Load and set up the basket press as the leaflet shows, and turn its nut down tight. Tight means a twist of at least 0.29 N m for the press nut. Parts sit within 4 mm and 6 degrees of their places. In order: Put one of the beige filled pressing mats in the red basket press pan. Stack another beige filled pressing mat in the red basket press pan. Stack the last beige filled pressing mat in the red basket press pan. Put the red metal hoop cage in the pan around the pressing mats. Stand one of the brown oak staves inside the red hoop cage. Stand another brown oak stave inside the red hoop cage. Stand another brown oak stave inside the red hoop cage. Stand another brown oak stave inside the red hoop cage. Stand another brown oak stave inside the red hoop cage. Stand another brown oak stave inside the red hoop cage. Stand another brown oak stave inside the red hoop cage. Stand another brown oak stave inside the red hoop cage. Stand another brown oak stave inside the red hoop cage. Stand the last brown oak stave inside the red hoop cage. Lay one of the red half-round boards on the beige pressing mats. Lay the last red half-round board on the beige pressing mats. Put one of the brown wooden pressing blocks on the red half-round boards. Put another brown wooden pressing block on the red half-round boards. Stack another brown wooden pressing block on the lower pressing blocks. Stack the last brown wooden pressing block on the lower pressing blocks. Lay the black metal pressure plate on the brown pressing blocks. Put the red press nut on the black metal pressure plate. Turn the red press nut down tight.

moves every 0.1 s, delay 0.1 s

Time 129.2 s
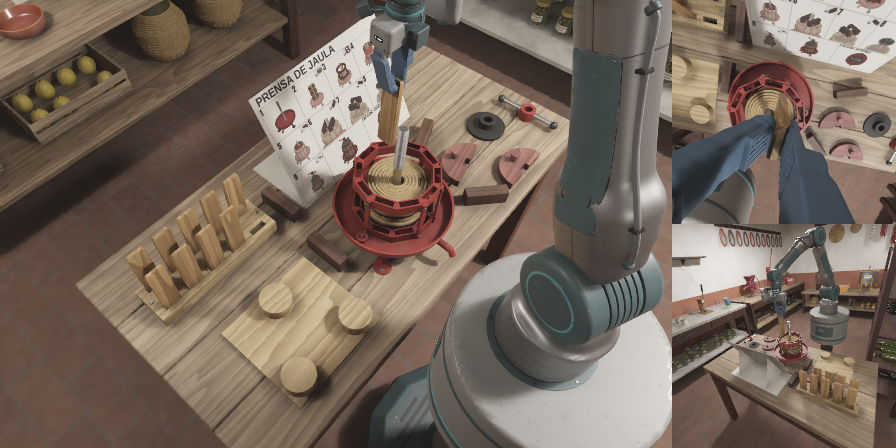C557 R530668433499600499573501568011e565556357

R544505497501515499500
R538510492500509499500
R528513489500503499500
R515512489
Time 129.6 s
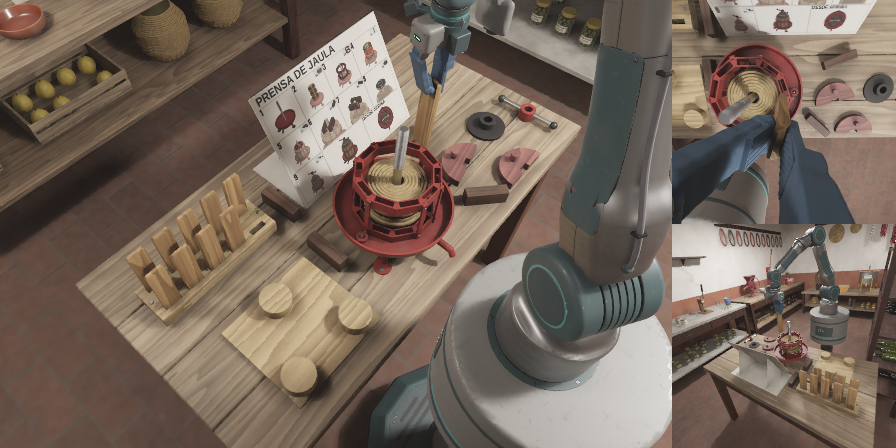C557 R548670432499600500586501552011e571555355

R506509491
R502504494
hold
hold
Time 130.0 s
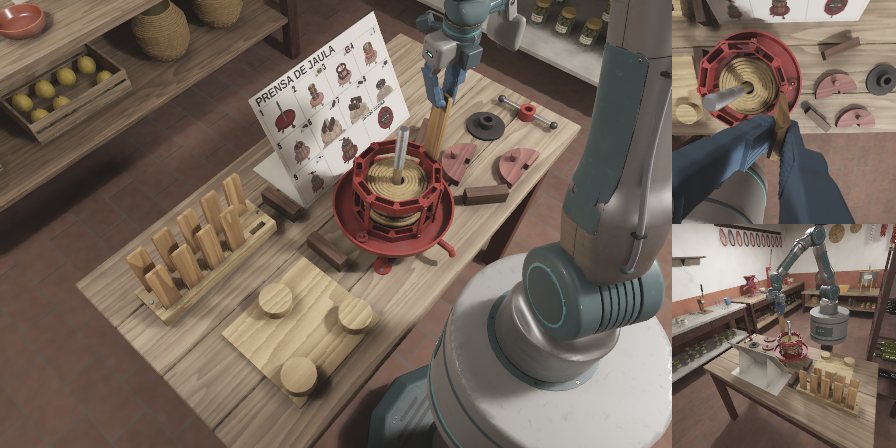C557 R552675429500600500586500552011e572554355

hold
hold
hold
R500499498
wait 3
R499500499
R499502500501500500500
R500504500
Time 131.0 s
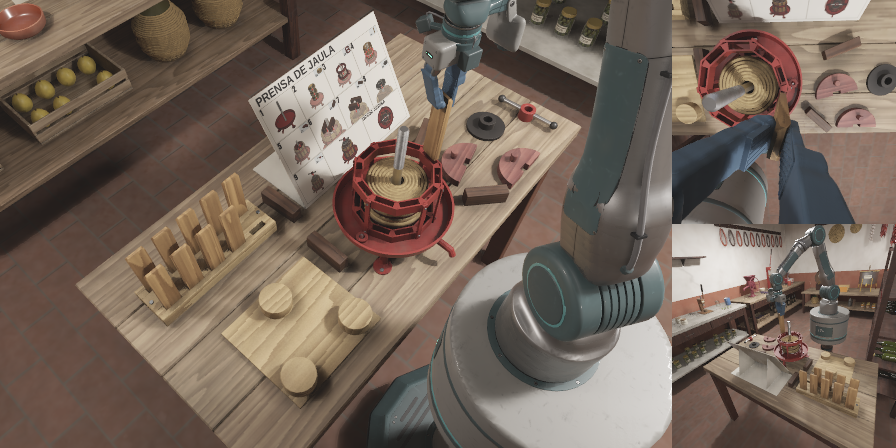C557 R552675429500600500586500552011e572554355

R500506499
R500508498
R500511498
R500515498
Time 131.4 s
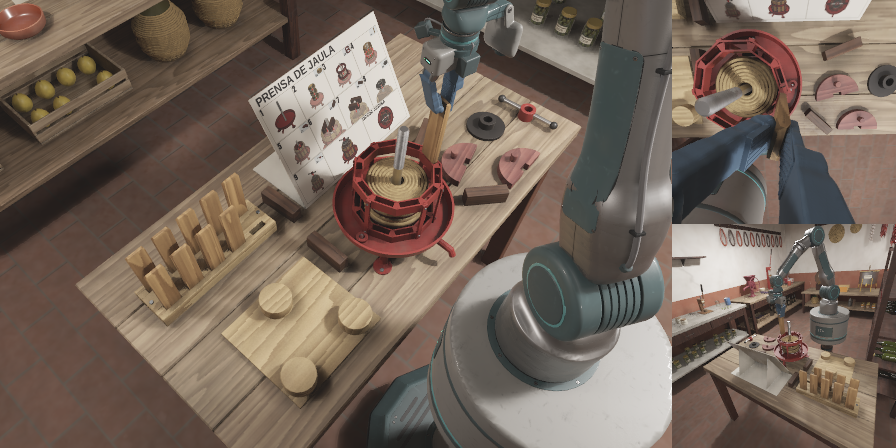C557 R552679429500600500586500552011e572555357

R500519499
R500523499
R500525498
R500526498
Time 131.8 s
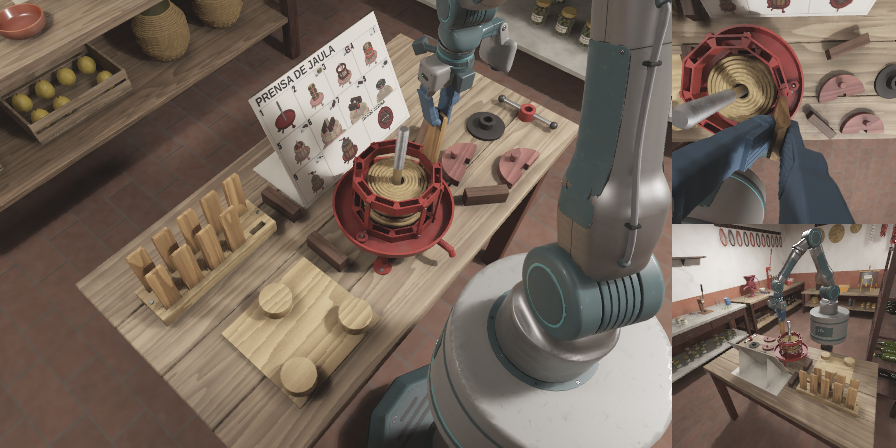C557 R552688429500600500586500552011e570557362

R500526498
R500522499
R499515499
R499507499
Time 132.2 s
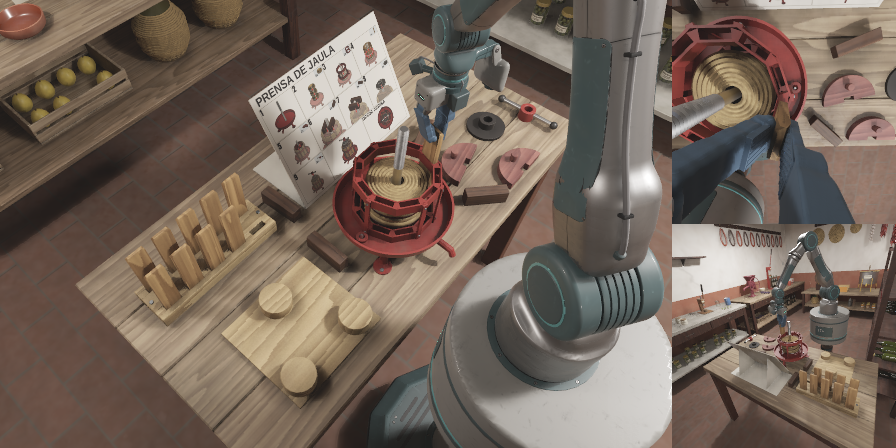C557 R552699429500600500586500552011e568561369

hold
R500499499
hold
R500499499
R500502499
R501505499
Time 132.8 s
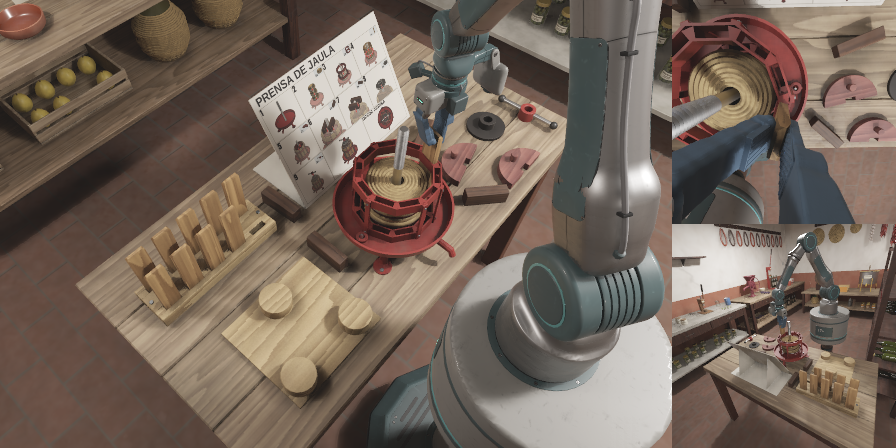C557 R552700429500600500586500552011e568562371

R501507499
R500508499
R500509499
R500509499
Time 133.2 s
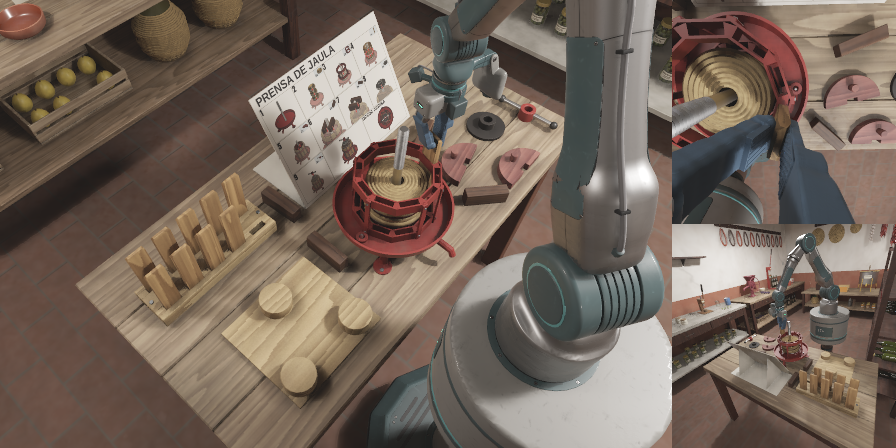C557 R552704429500600500586500552010e567564373

R500509499
R500507499
R500504500
R500501500
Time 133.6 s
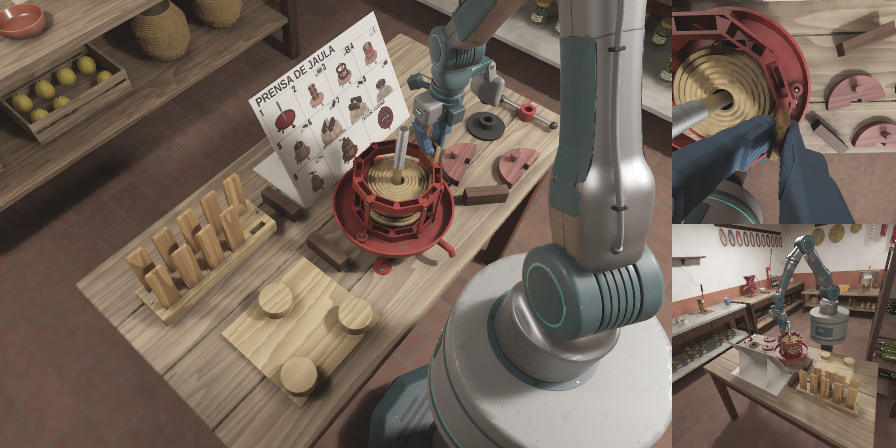C557 R552708429500600500586500552010e566566376

R500500500
hold
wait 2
R500499500501500500515
hold
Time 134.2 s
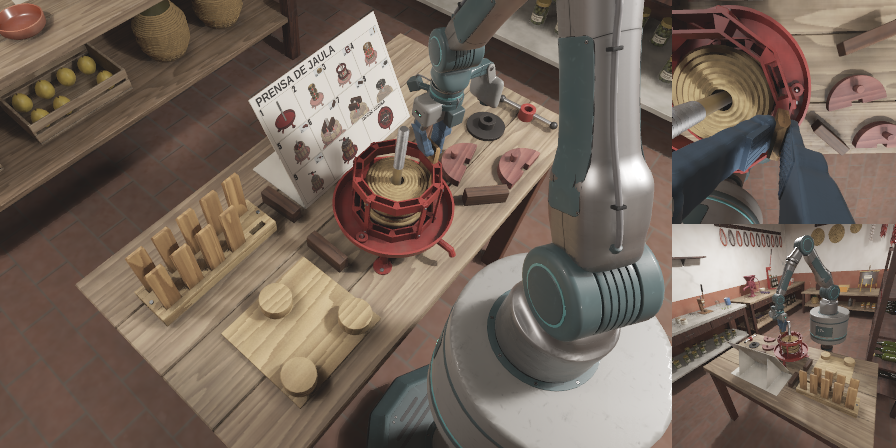C557 R552709429500600500586500552010e566566376

hold
hold
hold
hold
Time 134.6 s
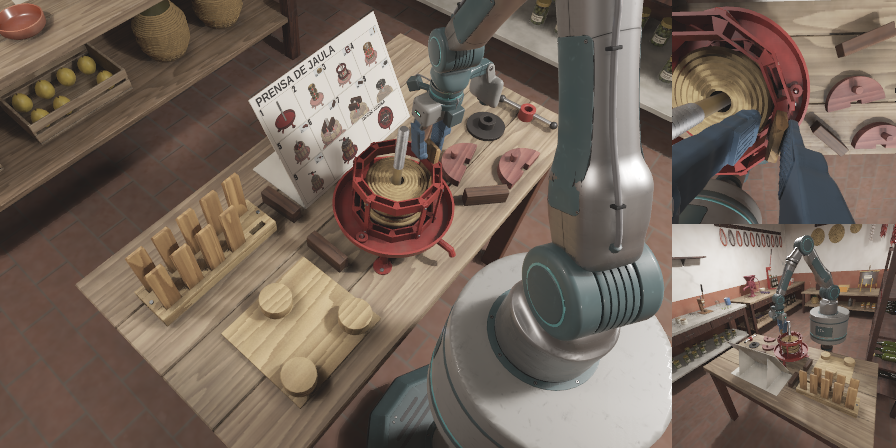C557 R552709430500600501586500551026e566566376

hold
R501493498
R502486499
R501477501
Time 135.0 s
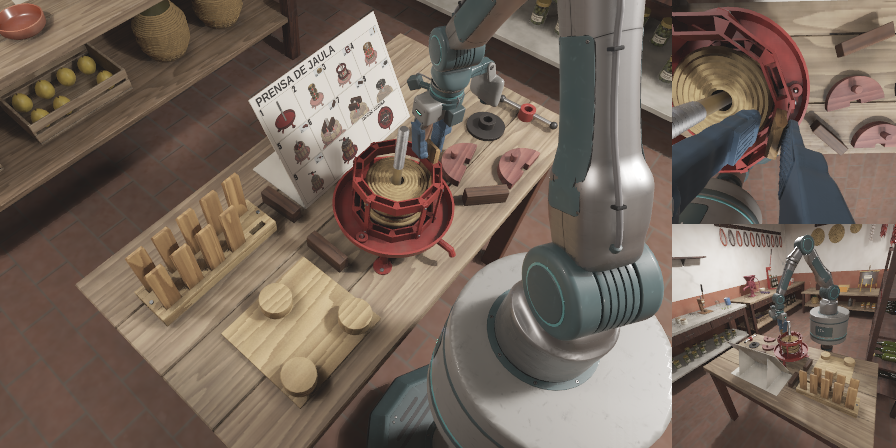C557 R552707430500600501586500552026e566566376

R497472505
R486474516499497500500
R474480526499493500500
R462486522500488500500
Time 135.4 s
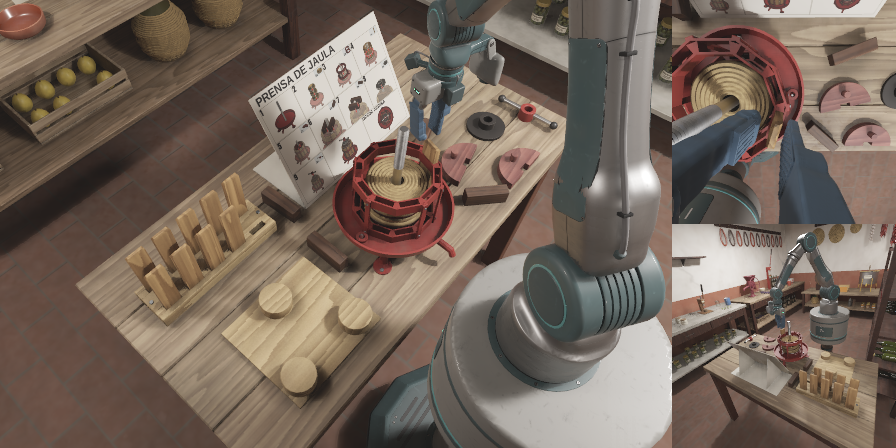C557 R548697434500600500584500554026e567563371

R455490512500484500500
R456493500500482500500
R460496495501482501500
R464498492501481501500
